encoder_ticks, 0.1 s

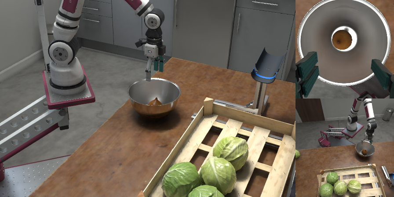R joints 22 13 -10 120 3 48 12, 652 -207 213, -1 0 -100, -71 -71 0, 90. Torso joints 355. Camera 178 -1563 979, 27 81 -53, 95 -31 0
2298,2195,1936,3411,2081,2592,2179,90,355

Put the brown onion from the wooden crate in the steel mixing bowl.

done
